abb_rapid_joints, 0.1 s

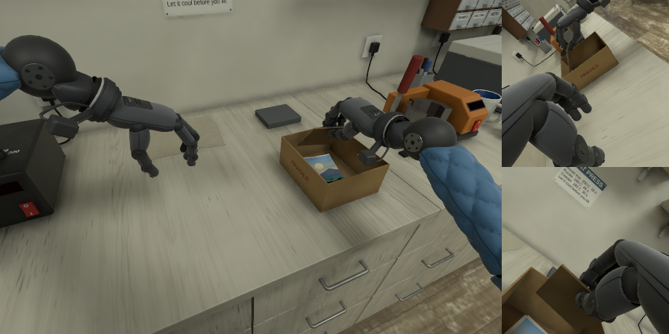R joints 66 7 -44 72 49 -38 -5, 716 52 135, 43 42 -80, 57 56 60, 0, tips 17 43 122, 25 59 125, 6 56 124, -13 53 120. L joints -9 100 25 127 101 -49 1, 444 305 164, 6 -6 -100, -77 64 -9, 50, tips 16 -14 124, 27 -80 125, 6 -80 125, -16 -80 121. Torso joints 303. Camera 158 34 456, 72 29 -63, 37 -93 0
T_ROB_R: MoveAbsJ [66.1,7.4,-43.6,71.8,48.6,-38.4,-5.1], vmax, fine, tool0;
T_ROB_R: g_MoveTo 0.0;
T_ROB_R: Set_thumb [17.2,43.1,121.7];
T_ROB_R: Set_index [24.5,58.6,125.1];
T_ROB_R: Set_middle [5.6,56.3,123.5];
T_ROB_R: Set_ring [-13.1,52.8,120.2];
T_ROB_L: MoveAbsJ [-9.2,99.6,24.8,127.3,101.1,-48.5,1.3], vmax, fine, tool0;
T_ROB_L: g_MoveTo 49.9;
T_ROB_L: Set_thumb [16.4,-13.6,124.0];
T_ROB_L: Set_index [26.6,-80.2,124.8];
T_ROB_L: Set_middle [5.6,-79.8,124.5];
T_ROB_L: Set_ring [-15.6,-80.2,120.7];
Set_torso [302.7];

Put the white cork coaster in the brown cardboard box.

T_ROB_R: MoveAbsJ [63.7,7.2,-44.4,70.0,49.2,-35.0,-7.6], vmax, fine, tool0;
T_ROB_R: Set_thumb [20.1,63.4,112.6];
T_ROB_R: Set_index [22.6,37.4,115.6];
T_ROB_R: Set_middle [5.6,50.3,120.0];
T_ROB_R: Set_ring [-12.1,46.4,116.8];
T_ROB_L: g_MoveTo 49.7;
T_ROB_L: Set_thumb [16.7,-13.6,124.1];
T_ROB_L: Set_index [26.5,-79.8,124.8];
T_ROB_L: Set_middle [5.6,-79.8,124.4];
T_ROB_L: Set_ring [-15.6,-80.3,120.7];
